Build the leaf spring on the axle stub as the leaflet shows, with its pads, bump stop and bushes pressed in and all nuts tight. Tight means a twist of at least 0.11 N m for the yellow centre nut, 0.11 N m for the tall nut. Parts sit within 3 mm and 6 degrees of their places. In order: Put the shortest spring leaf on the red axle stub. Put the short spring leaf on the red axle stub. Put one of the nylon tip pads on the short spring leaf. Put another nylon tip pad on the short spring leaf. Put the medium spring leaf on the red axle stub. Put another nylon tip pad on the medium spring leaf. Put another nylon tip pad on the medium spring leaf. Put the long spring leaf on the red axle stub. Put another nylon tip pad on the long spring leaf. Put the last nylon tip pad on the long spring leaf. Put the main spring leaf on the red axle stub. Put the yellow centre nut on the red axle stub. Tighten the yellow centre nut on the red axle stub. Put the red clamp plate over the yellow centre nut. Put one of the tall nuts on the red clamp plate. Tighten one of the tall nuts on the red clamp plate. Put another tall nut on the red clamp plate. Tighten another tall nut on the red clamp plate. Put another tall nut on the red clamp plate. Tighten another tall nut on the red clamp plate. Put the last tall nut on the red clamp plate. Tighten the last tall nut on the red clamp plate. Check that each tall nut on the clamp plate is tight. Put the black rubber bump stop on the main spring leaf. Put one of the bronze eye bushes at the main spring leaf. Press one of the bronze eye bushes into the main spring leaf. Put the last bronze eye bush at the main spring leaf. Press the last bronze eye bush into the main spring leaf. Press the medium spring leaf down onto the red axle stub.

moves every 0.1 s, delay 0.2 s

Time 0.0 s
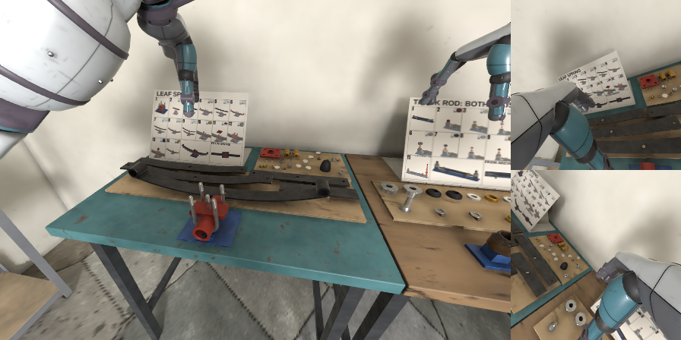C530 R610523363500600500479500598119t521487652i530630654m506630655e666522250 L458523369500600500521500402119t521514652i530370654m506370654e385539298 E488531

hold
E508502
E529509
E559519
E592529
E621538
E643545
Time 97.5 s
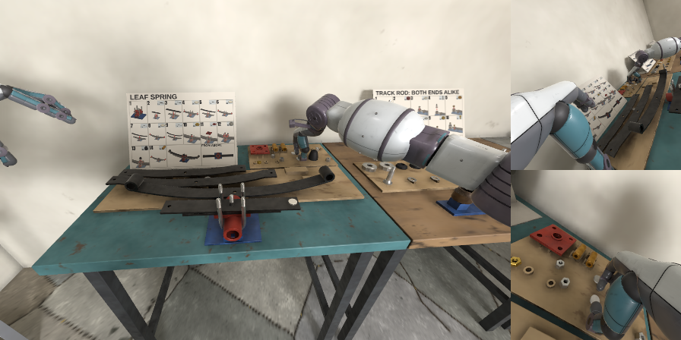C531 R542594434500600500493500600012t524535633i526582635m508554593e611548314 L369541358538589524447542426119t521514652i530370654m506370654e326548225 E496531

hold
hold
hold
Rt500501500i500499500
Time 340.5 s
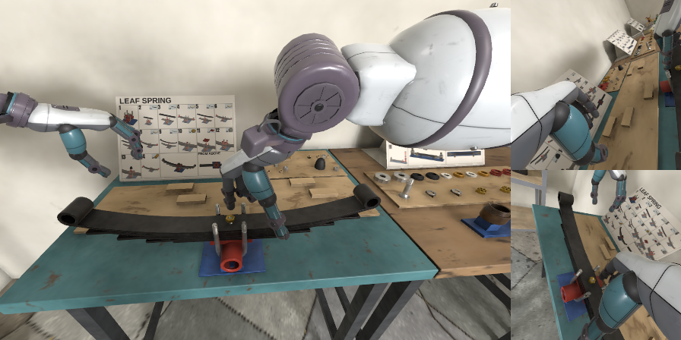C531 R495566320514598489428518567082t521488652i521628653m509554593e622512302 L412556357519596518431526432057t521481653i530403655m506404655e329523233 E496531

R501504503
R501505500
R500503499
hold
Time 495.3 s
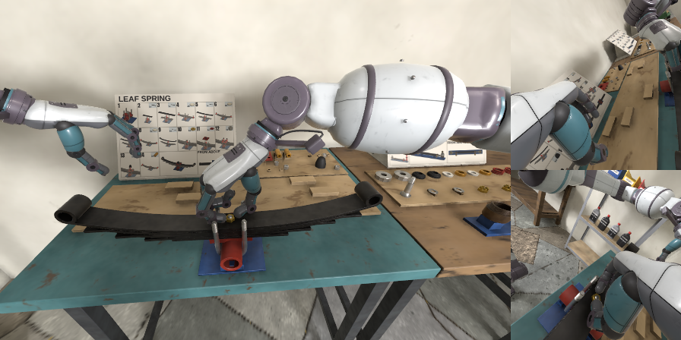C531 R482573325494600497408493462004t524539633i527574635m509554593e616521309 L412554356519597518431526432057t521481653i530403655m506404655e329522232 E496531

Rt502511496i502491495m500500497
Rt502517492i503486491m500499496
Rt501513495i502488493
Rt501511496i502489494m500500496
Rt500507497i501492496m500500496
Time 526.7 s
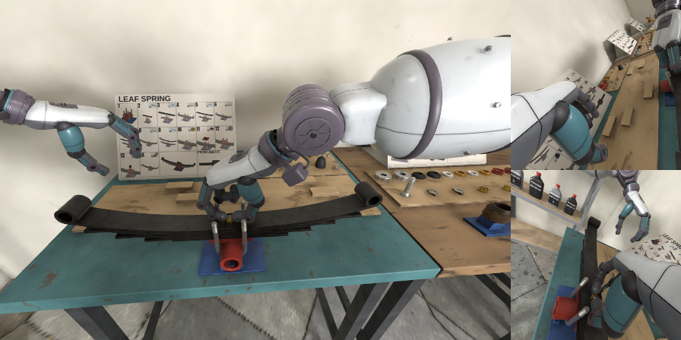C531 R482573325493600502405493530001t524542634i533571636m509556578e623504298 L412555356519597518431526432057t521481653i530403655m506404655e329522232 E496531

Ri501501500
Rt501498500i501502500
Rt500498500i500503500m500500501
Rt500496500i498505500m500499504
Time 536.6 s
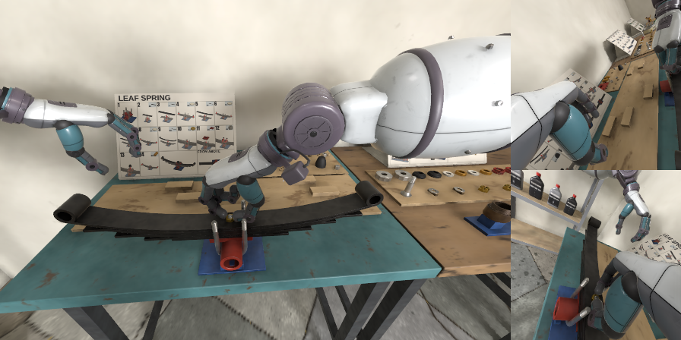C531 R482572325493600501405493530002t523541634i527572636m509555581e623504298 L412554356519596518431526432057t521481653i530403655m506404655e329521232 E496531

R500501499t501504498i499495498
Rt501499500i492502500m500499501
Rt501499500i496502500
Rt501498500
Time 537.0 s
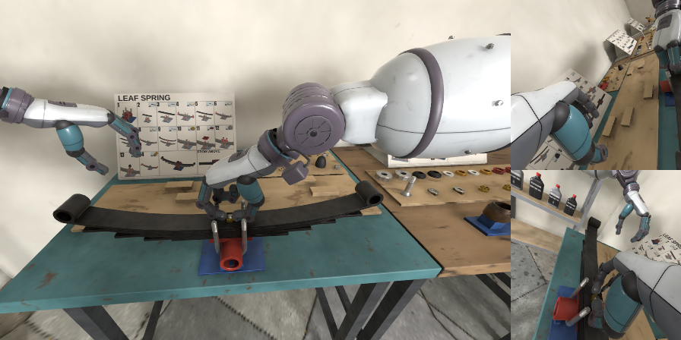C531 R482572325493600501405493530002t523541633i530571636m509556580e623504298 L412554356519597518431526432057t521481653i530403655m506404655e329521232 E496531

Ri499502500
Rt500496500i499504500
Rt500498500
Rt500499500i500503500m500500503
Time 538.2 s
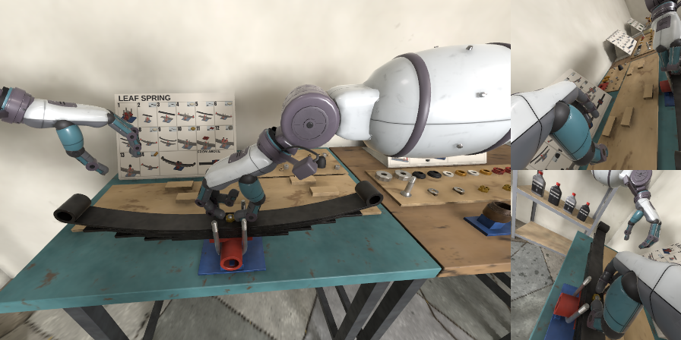C531 R482572325493600501401493513006t524539633i526577635m508555591e623509300 L412554356519597518431526432057t521481653i530403655m506404655e329521232 E496531

R499500501499481500500
R499500500500481500500e490514511
R499500500500481500500
R499500500499483500500
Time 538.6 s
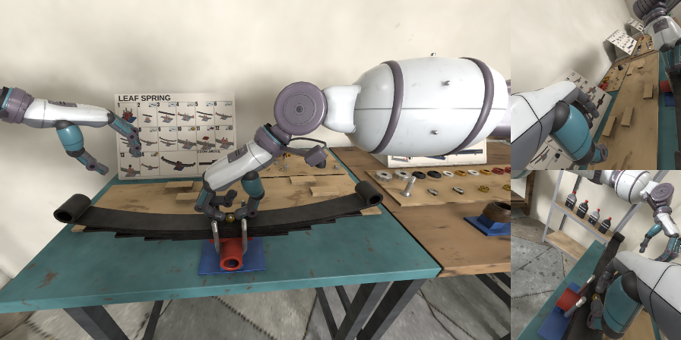C531 R482573325493600499401493485006t524539633i526577635m509555593e620517305 L412554356519597518431526432057t521481653i530403655m506404655e329521232 E496531

R499501500499489499500
hold
hold
R500499500500500500500
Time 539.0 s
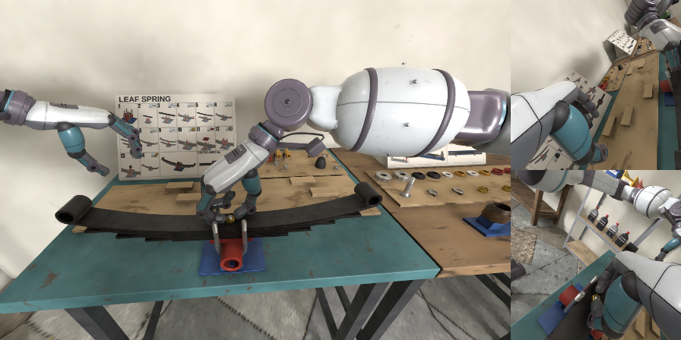C531 R482573325493600497408493463006t524539633i526577635m509555593e616523309 L412555356519597518431526432057t521481653i530403655m506404655e329521232 E496531

hold
Ri500498500
Ri500495500
hold
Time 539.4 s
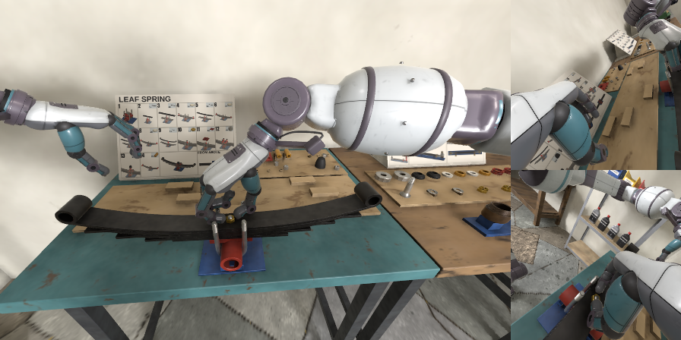C531 R482573325493600497408493462006t524539633i526577635m509555593e616523309 L412555356519597518431526432057t521481653i530403655m506404655e329521232 E496531

Ri500495500
Rt500502499i500498499
Rt501508497i501494496m500500497
Rt502514494i503488493m500499496
Rt502518491i503484490
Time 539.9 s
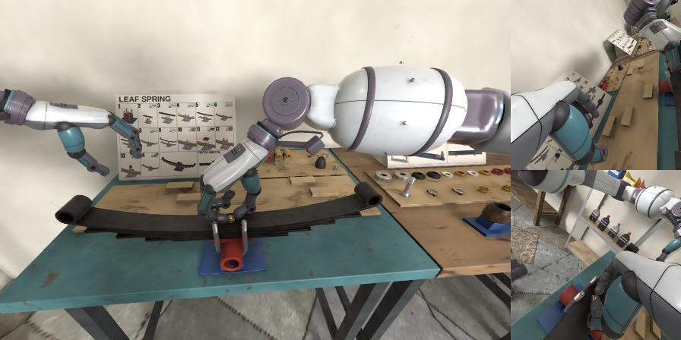C531 R482573325494600497408493462004t524539633i527573636m509555593e616523309 L412555356519596518431526432057t521481653i530403655m506404655e329521232 E496531

Rt502517492m500500496
Rt501518492i504482490m500500496
R500500500500501500500t500514494i503485492m500500496
R501501500500508500500t500510496i502489495m500500496e506492495
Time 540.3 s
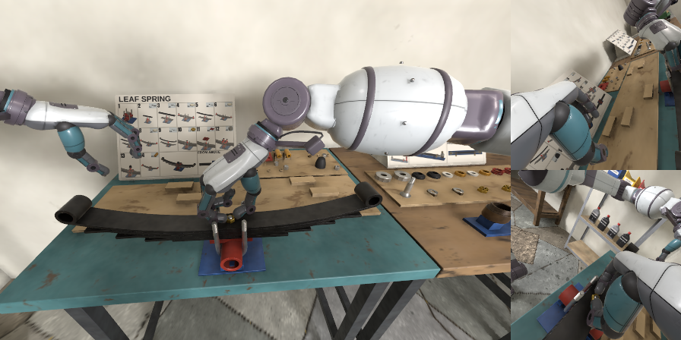C531 R482573325494600497408493462002t525541633i527574636m509554589e616523309 L412555356519597518431526432057t521481653i530403655m506404655e329521232 E496531

R501501500500515500500t500508496i502491495m500500496
R501501499500518500500i502490495m500500496
R502501499500519500500t500510495i502488494m500500496
R502500500500519500500t500512494i502487493m500501497e510482488
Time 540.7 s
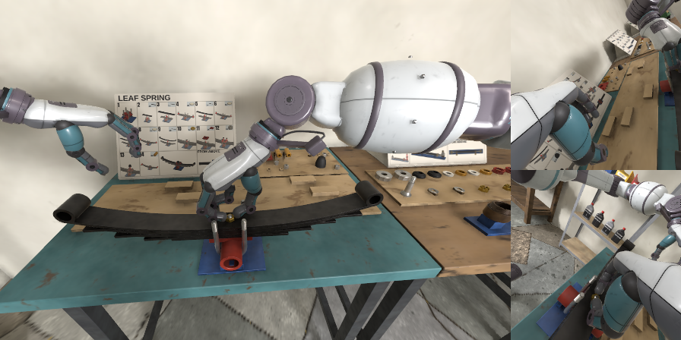C531 R482572325493600498404493472002t525541633i527574636m509554583e618519307 L412554356519597518431526432057t521481653i530403655m506404655e329521232 E496531

R502500500500519500500t501514493i503485491
R502500500501519500500t501516492i503483490m500502499
R501500499501520500500t501517491i504482489e505478489
R501501499500520500500
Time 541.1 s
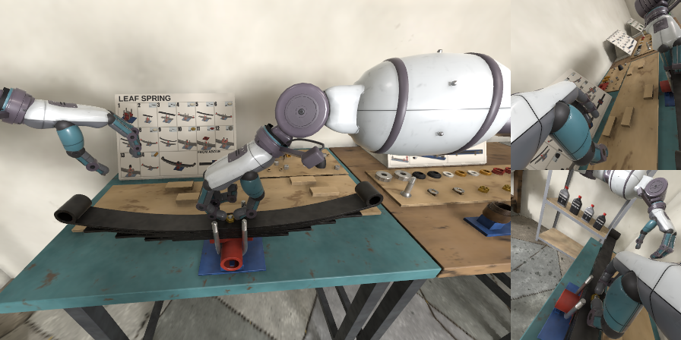C531 R482573325493600499400493499002t525541633i527574636m509555579e622513302 L412554356519596518431526432057t521481653i530403655m506404655e329521232 E496531

R501501498500518501500t501516492
R500501498500511501500e502496497
hold
hold
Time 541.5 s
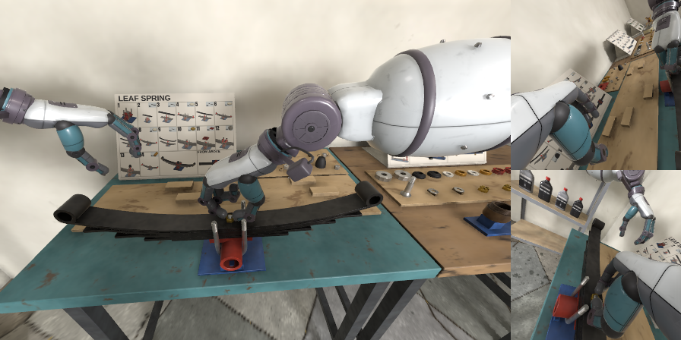C531 R483572325493600501404493527002t525542633i527573636m509556578e623505299 L412554356519596518431526432057t521481653i530403655m506404655e329521232 E496531

hold
Rt501512494i503486492
Rt500504498i501495498
Rt500499500i500501500
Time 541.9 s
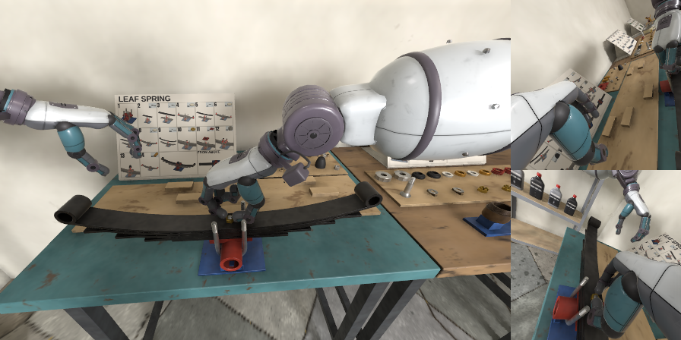C531 R483573325493600501405493530002t525542633i527573636m509556578e623505299 L412555356519597518431526432057t521481653i530403655m506404655e329521232 E496531

hold
Ri500502500
R500500500t500498500
Rt500497500i499503500
hold
Rt500499500m500499506
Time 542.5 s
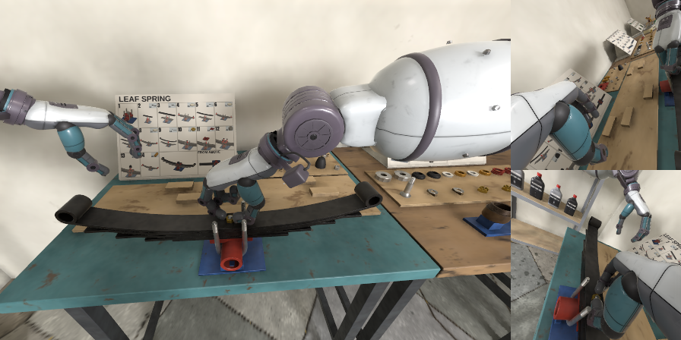C531 R482573325493600501405493530004t525541633i527575636m509556578e623505299 L412555356519597518431526432057t521481653i530403655m506404655e329521232 E496531

Rm500498509
R500500500500499500500t500501500i500500499m500498509
R500500500500493500500m500500507
R500500500500485500500m500500505
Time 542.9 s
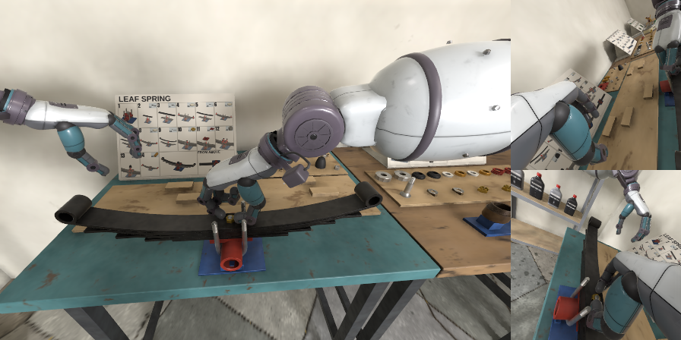C531 R483573325493600501405493530007t525539633i526577636m509555584e623505299 L412555356519597518431526432057t521481653i530403655m506404655e329521232 E496531

R499500501500481500500m500500504
R499500501500481500500
R499500501500481500500e494515509
R499500500500481500500
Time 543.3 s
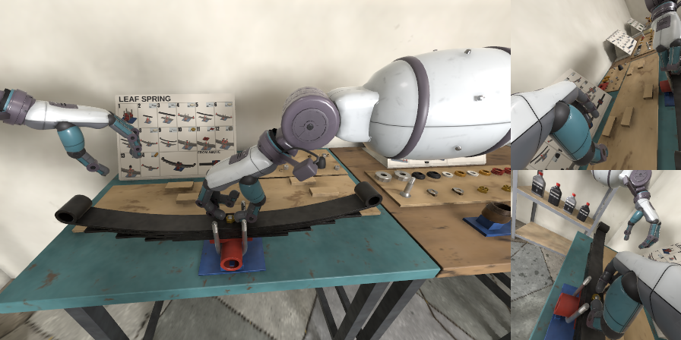C531 R482573325493600501401493513005t525540633i526577635m509554591e623510301 L412555356519597518431526432057t521481653i530403655m506404655e329521232 E496531

R499500500500481500500
R499500501499481500500
R499501501499481499500e488513512
R499501500499483499500 Le500502501
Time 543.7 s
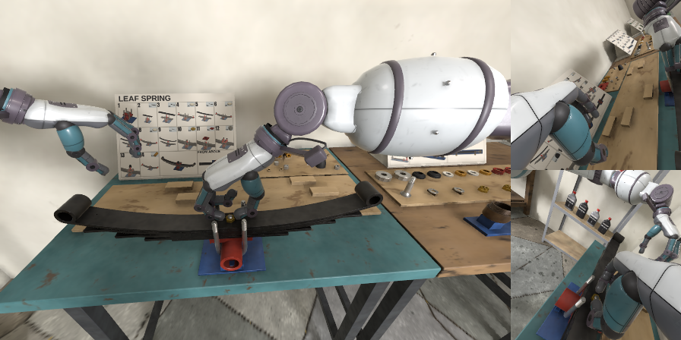C531 R482572325493600500401493485005t525540633i526577635m509554592e620517304 L412554356519597518431526432057t521481653i530403655m506404655e329521232 E496531

R499500500500489500500
R500501500
hold
Rt499500500
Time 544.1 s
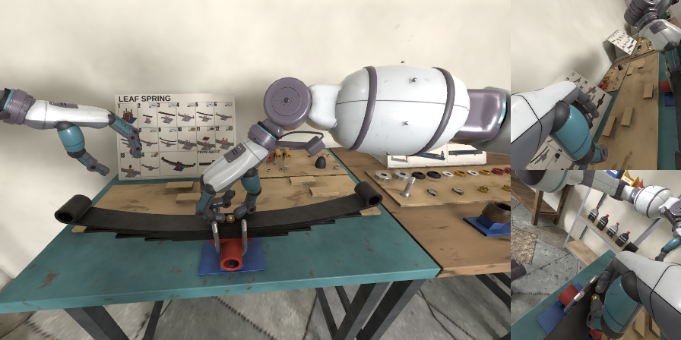C531 R482573325493600497408493463005t525540633i526577635m509554592e616522309 L412555356519597518431526432057t521481653i530403655m506404655e329522232 E496531

Rt499499500i500498500
Ri500495500
Ri501495500
Ri501495500
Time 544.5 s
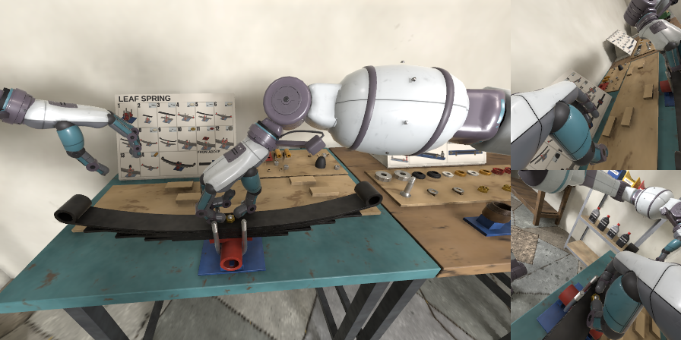C531 R482573325493600497408493462005t524539633i526576635m509554592e616522309 L412554356519596518431526432057t521481653i530403655m506404655e329522232 E496531

Rt500501500i500499500
Rt500505498i500496497m500500499
Rt501511496i502490495m500500496
Rt501517493i503485491
Rt502517492i504483490m500500496
Rt502518492i504482490m500500496
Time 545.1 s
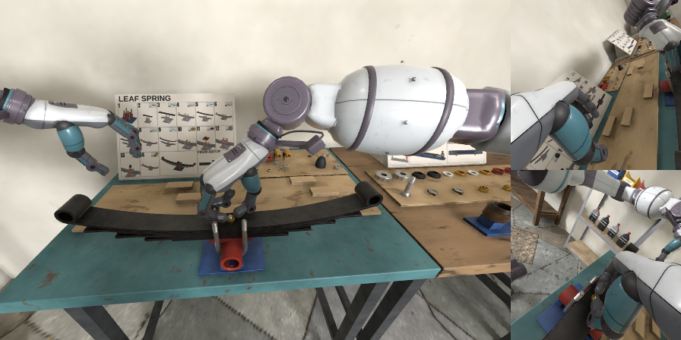C531 R482573325493600497408493462003t525540633i527573636m509554591e616522309 L412554356519596518431526432057t521481653i530403655m506404655e329522232 E496531

R500500499500501499500m500500496
R503500495500505500500m500500496e505493495
R503500496500511501500m500500496
R502500496500515501500
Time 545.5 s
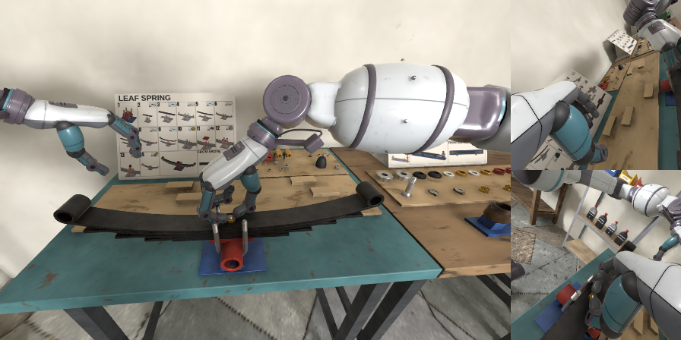C531 R482572325494600497406494466002t527540633i534573636m509554586e616521308 L412555356519597518431526432057t521481653i530403655m506404655e329522232 E496531

R502500497501517501500t505517491m500500496
R501500497501517500500e511483488
R501500497500518500500
R501500497500519500500m500502499
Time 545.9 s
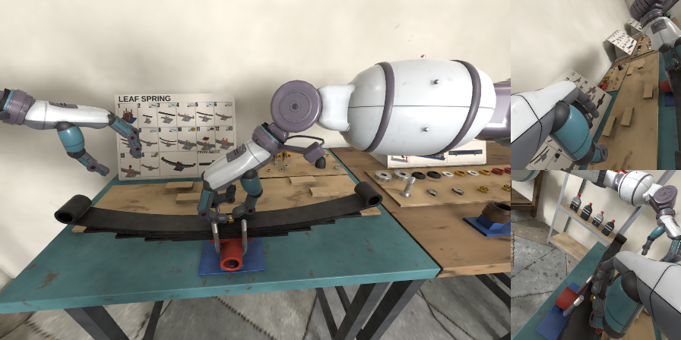C531 R482573325493600499401493487000t521542633i534571636m509554581e620517305 L412555356519597518431526432057t521481653i530403655m506404655e329522232 E496531

R501500497500519501500e505478489
R501501497500519500500
R501501497501517500500e502488494
R500501497501511500500t507517491
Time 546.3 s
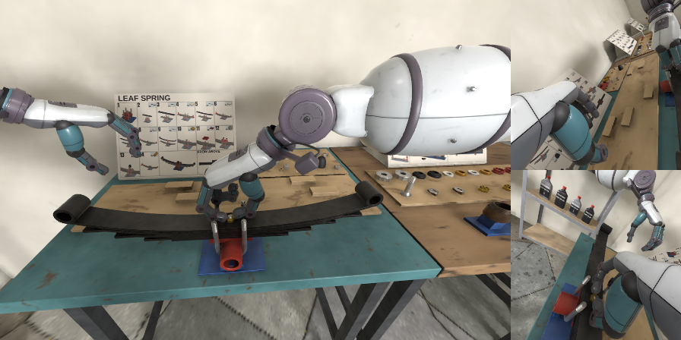C531 R482573325493600500401493514001t521542633i534571636m509556579e622508300 L412554356519597518431526432057t521481653i530403655m506404655e329522232 E496531

hold
hold
hold
Rt506513494
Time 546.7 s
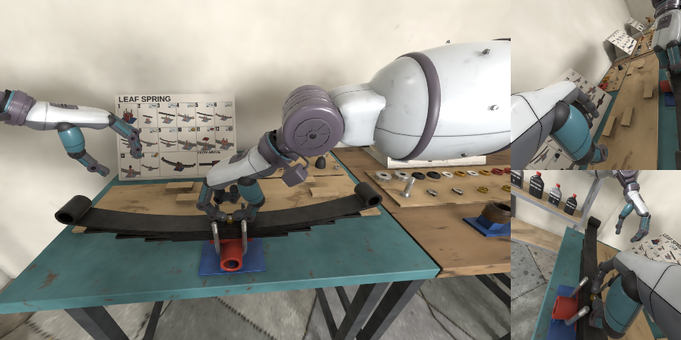C531 R483573325493600502405493530001t522542633i534571636m509556579e623505299 L412555356519597518431526432057t521481653i530403655m506404655e329522232 E496531

Rt502505498i498495497
Rt500499500i500501500
hold
Rt500499500i501501500
Rt500498500i501502500
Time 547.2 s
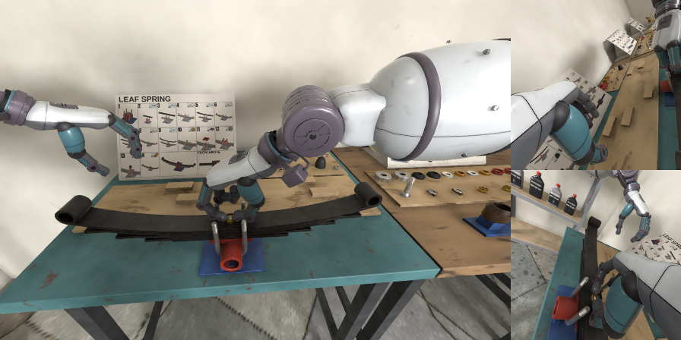C531 R482573325493600502405493530001t521542633i534571636m509556579e623505299 L412555356519597518431526432057t521481653i530403655m506404655e329522232 E496531

Rt501497500i498505500m500499504
Rm500499506
Rt502499500i495503500m500498509
Ri495501500m500499509
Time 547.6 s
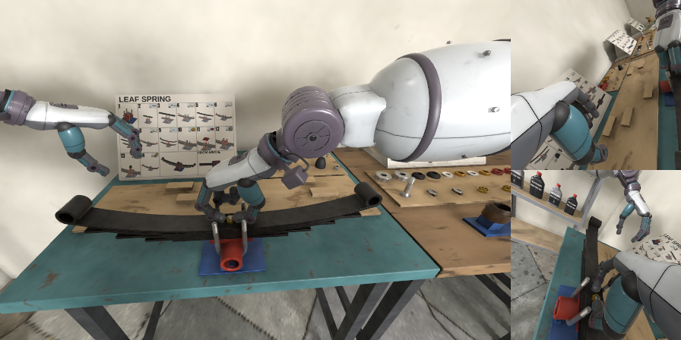C531 R482574325493600502405493530005t522540633i533575636m509555581e623506299 L412555356519597518431526432057t521481653i530403655m506404655e329522232 E496531

R500500500500499500500
R500500500500493500500i498500500m500500504
R500500500500485500500i498500500
R500501500499481500500
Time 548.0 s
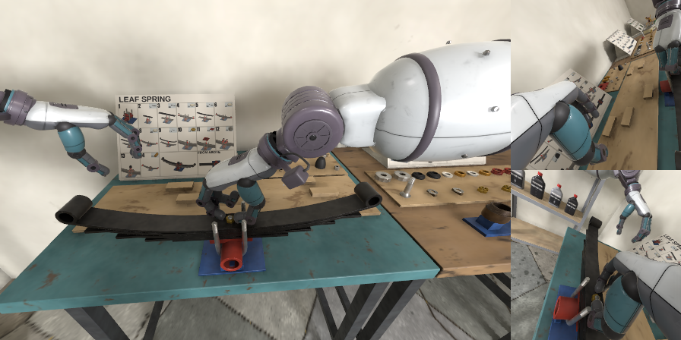C531 R482573325493600502404493529006t523539633i528577636m509554591e623506299 L412555356519596518431526432057t521481653i530403655m506404655e329522232 E496531

R500501501499481500500m500500501
R499501501500481500500e495517509
R499501501500481500500
R499500500499481500500
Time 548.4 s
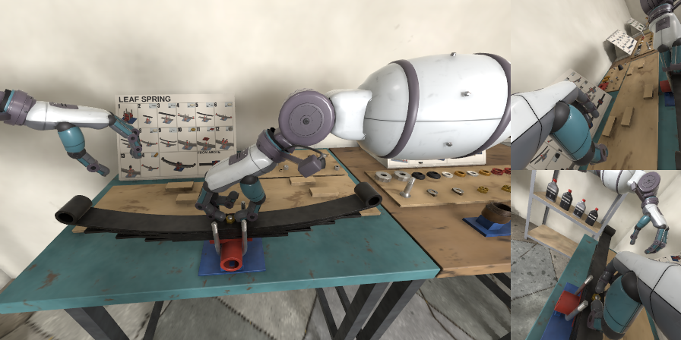C531 R482574325493600500400493502006t524539633i526577636m509554592e623512301 L412555356519597518431526432057t521481653i530403655m506404655e329522232 E496531

R499499500499481500500e490514511
R499500500499481500500
R499500500500483500500
R499500500500489499500
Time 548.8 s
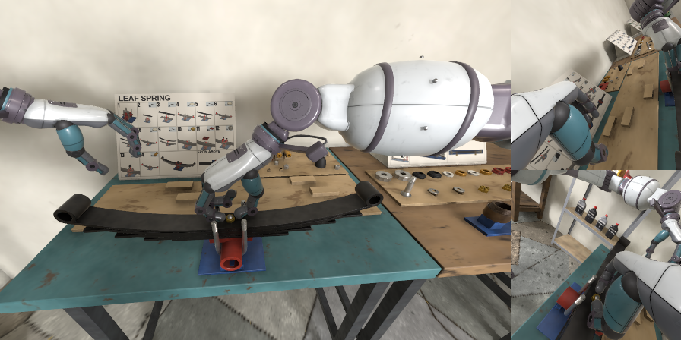C531 R482573324493600498404493475006t524539633i526577636m509554593e619519306 L412554356519597518431526432057t521481653i530403655m506404655e329522232 E496531

hold
hold
Rt500501500
Rt501500500i500498500
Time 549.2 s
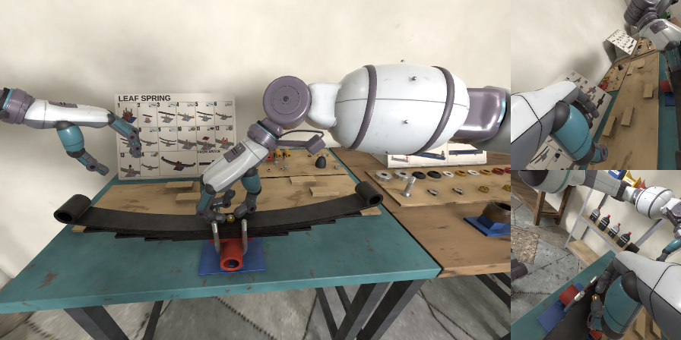C531 R482573324494600497408493462006t524539633i526577636m509554593e616522309 L412554356519597518431526432057t521481653i530403655m506404655e329522232 E496531

Ri501495500
Ri501495500
Ri501495500
Rt500502500i500498499
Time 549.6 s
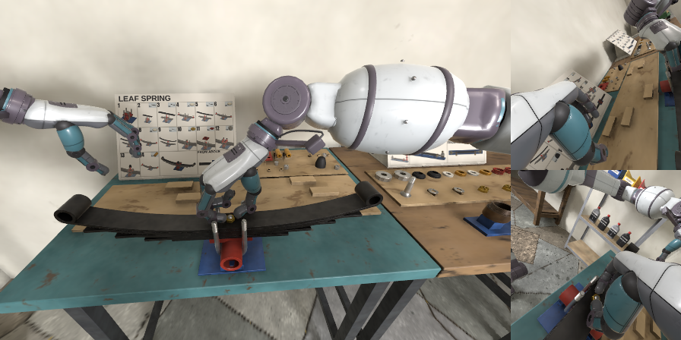C531 R482573324494600497408493462004t525539633i527574636m509554593e616522309 L412554356519597518431526432057t521481653i530403655m506404655e329522232 E496531

Rt500507497i501494496m500500498
Rt501514494i502488493m500499496
Rt502518492i504483490
Rt501516493i503484491m500500496
Rt501514494i499486493m500500496
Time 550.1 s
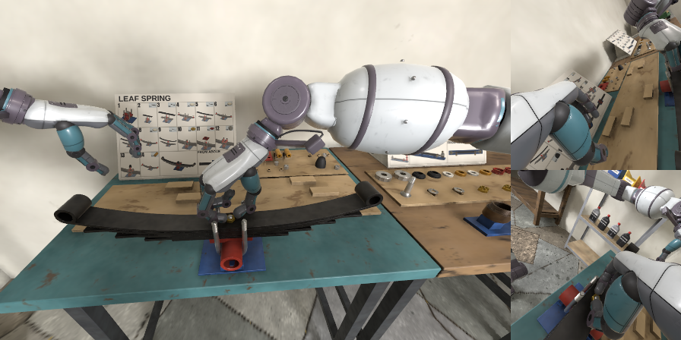C531 R482573324494600497408493462003t525540633i527573636m509554591e616522309 L412554356519597518431526432057t521481653i530403655m506404655e329522232 E496531

R503501495500499501500t499516493i496485492m500500496
R501501499500505501500t503517492i502484491m500500496
R501501500500513500500t504518491i504483490m500500496e509489491
R501501500500517500500m500500496
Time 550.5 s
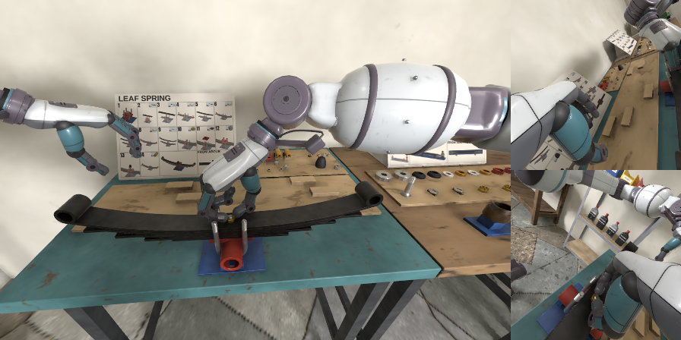C531 R482573325493600497407493464001t523541633i527572636m509553586e616522309 L412554356519596518431526432057t521481653i530403655m506404655e329522232 E496531

R502501500500519500500
R502501500500519500500m500501498e510483488
R501501500500519500500
R501501500501519500500
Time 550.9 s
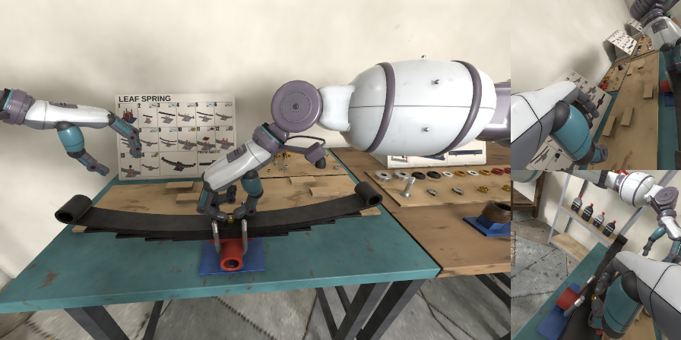C531 R482573325493600498401493486001t523541633i527572636m509553581e620517305 L412555356519596518431526432057t521481653i530403655m506404655e329522232 E496531

R502501499501519500500m500502498e505479489
R502501499500519500500
R501501498500518501500e503488493
R501500498500512501500
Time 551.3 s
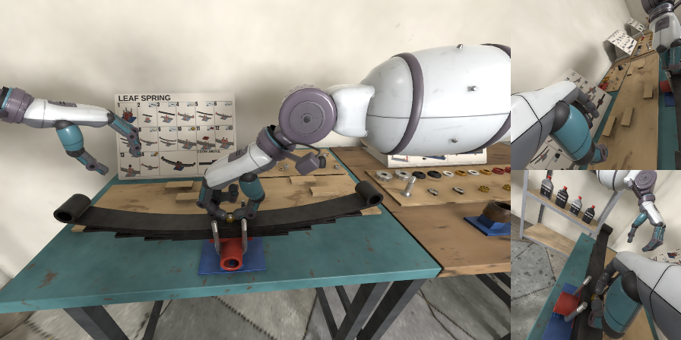C531 R482572325493600501401493514002t523541634i527573636m509555580e623508300 L412554356519596518431526432057t521481653i530403655m506404655e329522232 E496531

hold
hold
hold
Rt502513493i502486492
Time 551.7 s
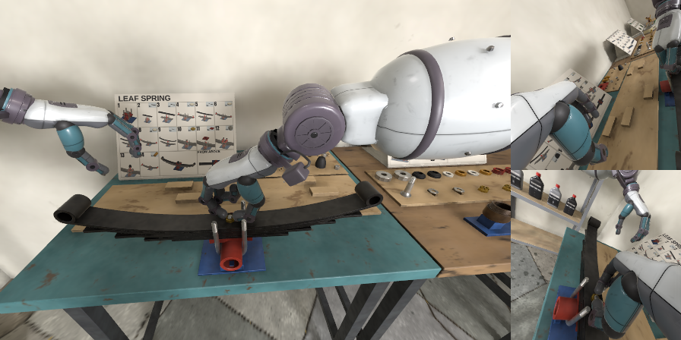C531 R483572325493600502405493531002t523542634i527573636m509556578e623505298 L412554356519597518431526432057t521481653i530403655m506404655e329522232 E496531

Rt501505498i501495498
Rt500499500i501500500
Ri500501500
Rt500498500
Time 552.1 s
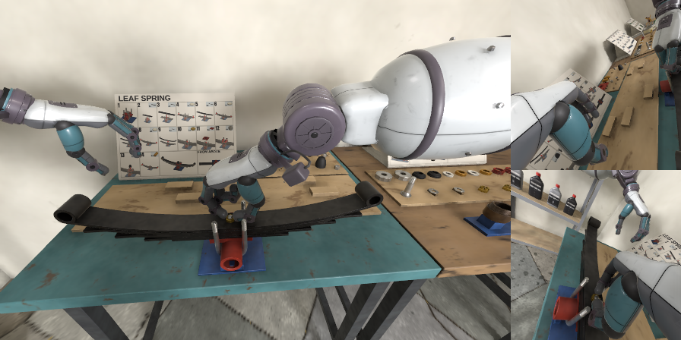C531 R483572325493600502405493531002t523541634i527573636m509556578e623505298 L412554356519597518431526432057t521481653i530403655m506404655e329522232 E496531

Rt500498500i500502500
Rt500497500i500503500
Rt500498500i500503500
Rt500499500i499503500m500499505
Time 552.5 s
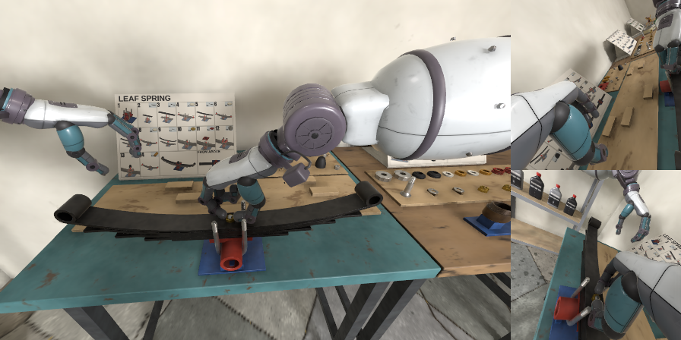C531 R483572325493600502405493530004t523540634i527574636m509556578e623505298 L412554356519596518431526432057t521481653i530403655m506404655e329522232 E496531

Rt501501500m500498509
R500500500500499500500i499500499m500499510
R499501501500492500500i500499499m500499509
R499502501500485500500
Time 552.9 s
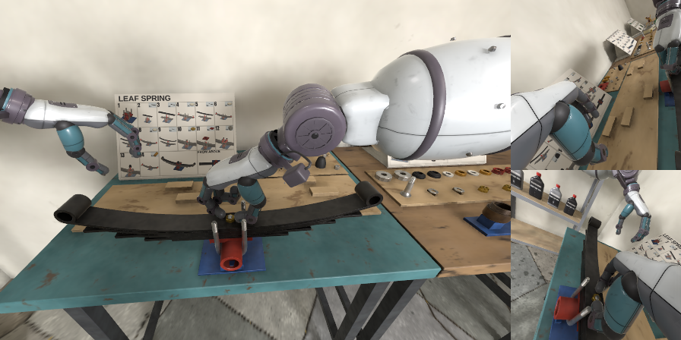C531 R483572324493600502405493530007t523538633i526578636m509555583e623505298 L412554356519597518431526432057t521481653i530403655m506404655e329522232 E496531

R499502501500482500500m500500503
R499500501500481500500m500501502
R500500500500481500500e494516509
R499500500499481500500
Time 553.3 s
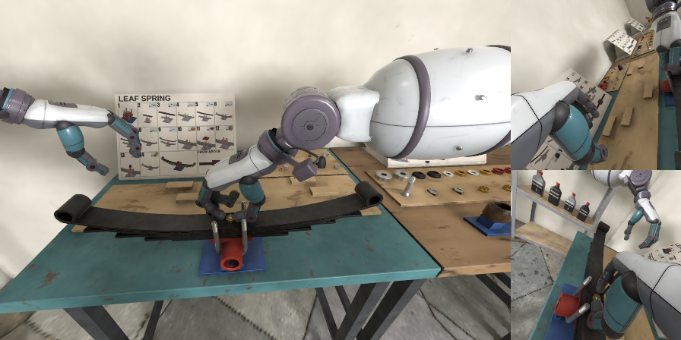C531 R482573325493600501401493513005t524539633i526577635m509554592e623510300 L412554356519597518431526432057t521481653i530403655m506404655e329522232 E496531

R499500500499481500500
R499501501500481500500
R499501501500481499500e487511512
R499501500499482499500
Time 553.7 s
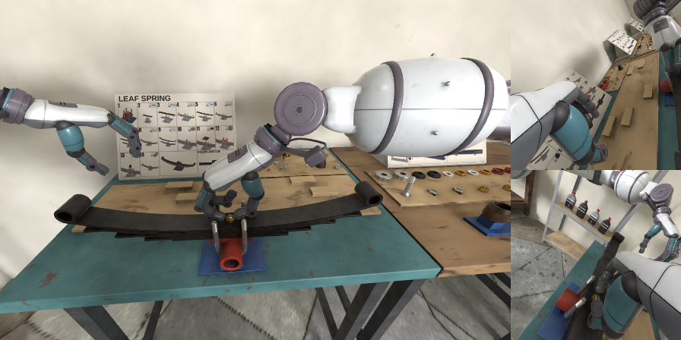C531 R482573325493600499401493485006t524539633i526577635m509555593e620517305 L412554356519597518431526432057t521481653i530403655m506404655e329522232 E496531

R499500499499489500500
R500501500
hold
hold
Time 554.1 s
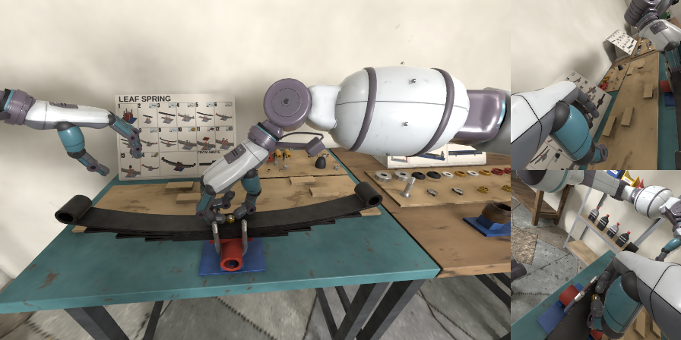C531 R482573325493600497408492463006t524539633i526577635m509555593e616523309 L412555356519597518431526432057t521481653i530403655m506404655e329522232 E496531

Ri500498500
Ri500495500
hold
Ri500495500
Rt500502499i500498499
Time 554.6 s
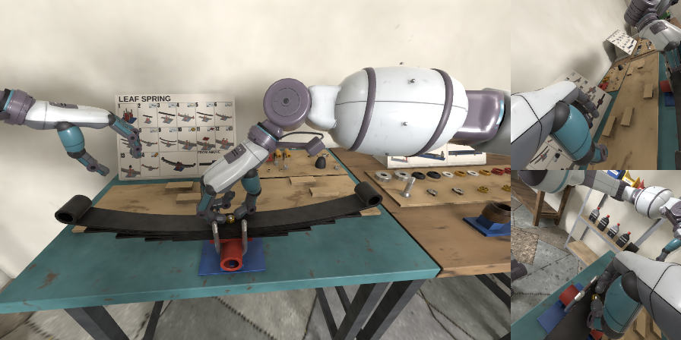C531 R482573325493600497408493463005t524539634i527575635m509555593e616523309 L412555356519597518431526432057t521481653i530403655m506404655e329522232 E496531

Rt501508497i501494496m500499497
Rt502514494i503488493m500499496
Rt502517492i503484490
Rm500500496
Rt501517492i504482490m500500496
